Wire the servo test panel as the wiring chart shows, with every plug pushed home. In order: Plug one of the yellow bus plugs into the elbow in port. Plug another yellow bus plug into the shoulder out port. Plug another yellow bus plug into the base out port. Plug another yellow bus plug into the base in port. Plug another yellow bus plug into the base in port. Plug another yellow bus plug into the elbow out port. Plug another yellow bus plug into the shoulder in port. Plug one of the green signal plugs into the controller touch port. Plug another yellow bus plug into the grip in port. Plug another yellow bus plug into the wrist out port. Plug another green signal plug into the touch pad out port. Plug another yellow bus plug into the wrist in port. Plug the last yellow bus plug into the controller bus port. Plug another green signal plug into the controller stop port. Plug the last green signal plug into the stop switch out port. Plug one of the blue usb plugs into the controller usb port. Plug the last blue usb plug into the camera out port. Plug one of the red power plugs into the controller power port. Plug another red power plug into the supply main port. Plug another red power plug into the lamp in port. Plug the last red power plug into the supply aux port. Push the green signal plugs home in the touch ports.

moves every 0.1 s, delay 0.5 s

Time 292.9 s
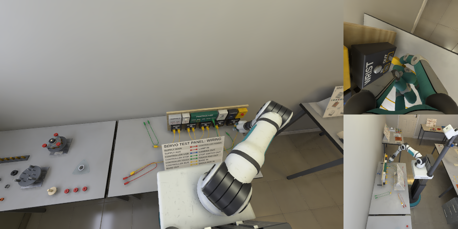C553 R644750406496588548453541422022t500533587i513492645m496490624r490508644l518506602e608610334

hold
R499498502
hold
hold
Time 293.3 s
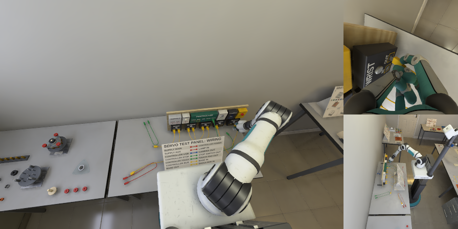C553 R644749407496588548453541421021t500532586i513493645m496490625r491508644l518506602e607610335

hold
hold
hold
R499500502
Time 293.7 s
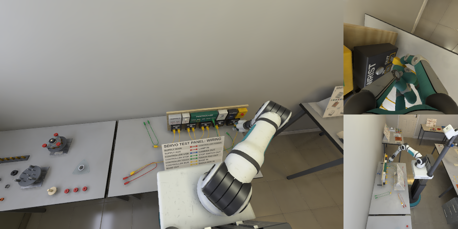C553 R644749407496588548453541421022t500533587i513494646m496490624r491509644l518506602e607610335

hold
R499500503500499500500
R500499503
R499498503
R499497504
R499497505
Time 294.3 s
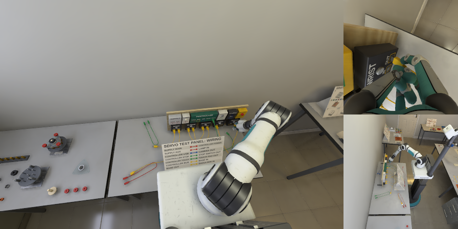C553 R644749408496588548453541422022t500532586i513494646m496490625r491509644l518506602e607611335

R499497505
R499497506
R499498506
R499498507
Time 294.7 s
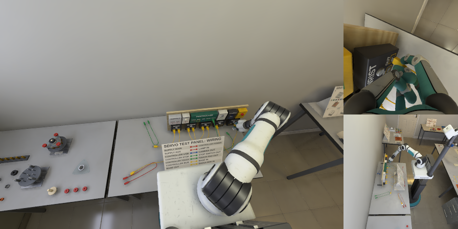C553 R644750408495588548454540421022t500533587i514494646m496490624r491510644l518506602e607611336

R499498507
R498498508
R498498508
hold
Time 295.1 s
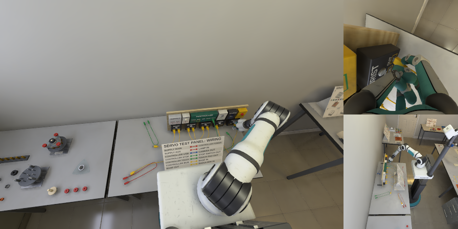C553 R644749409495588547454540421022t500532586i515496646m496490625r493511645l518506602e606611336

hold
hold
hold
hold
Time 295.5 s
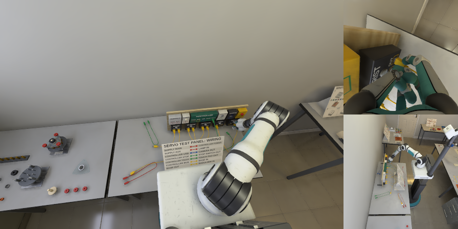C553 R644749410495588547454540421023t500533587i516498646m496490624r494513645l518506602e606611337

R499499503
R498499504
R499499504
R500499505
R500499505
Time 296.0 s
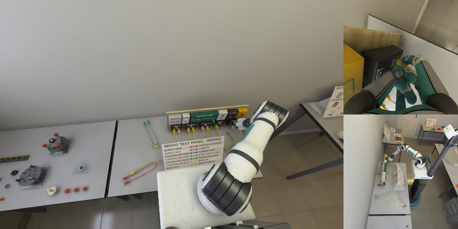C553 R644749411495588547454540421022t500532586i514495645m496490625r492510644l518506602e606612336

R499499505
R499499505
hold
hold
hold
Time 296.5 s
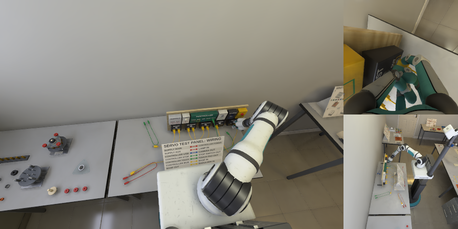C553 R644749412495588547454540421022t500533587i515496645m496490624r492511644l518506602e606612337

hold
R498499505
R498499506
R499499507
hold
R499499507
hold
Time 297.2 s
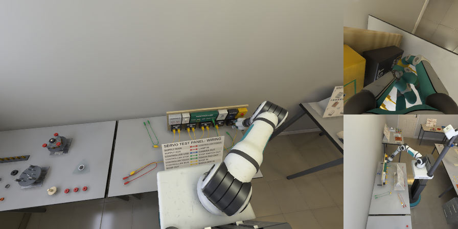C553 R644749412495588547454540421022t500533586i515497646m496490624r493512644l518506602e606612337

R498500507
hold
hold
hold
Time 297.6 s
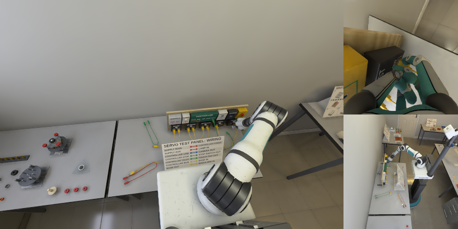C553 R644748413495588547454540421023t500532586i516497646m496490625r493513644l518506602e606612337

hold
R499500502
R499500500
R499500500
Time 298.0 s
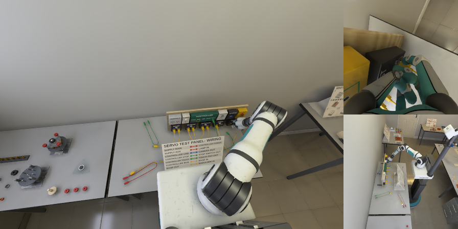C553 R644748413495588548454540421023t500533586i515497646m496490624r492512644l518506602e605612337

R499499499
hold
hold
hold
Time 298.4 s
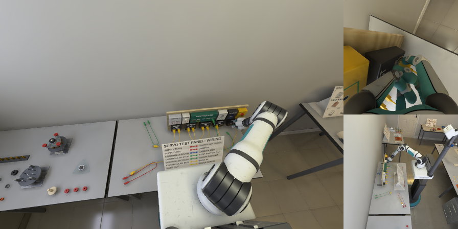C553 R644749413495588548454541421022t500532586i515496645m496490624r492511644l518506602e605612337

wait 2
Ri510497500r494508500
hold
Ri510497499r494508499
Ri506498500m491492483r494509500
Ri499500501r499503501
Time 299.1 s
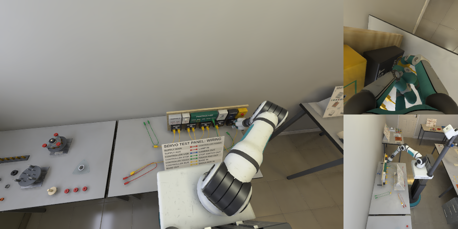C553 R644749412495588548454540421022t500533587i514495645m496490624r491509644l518506602e606612336

Ri497501501r501500502
Ri496502502r503497503
R499499499r503497502
hold
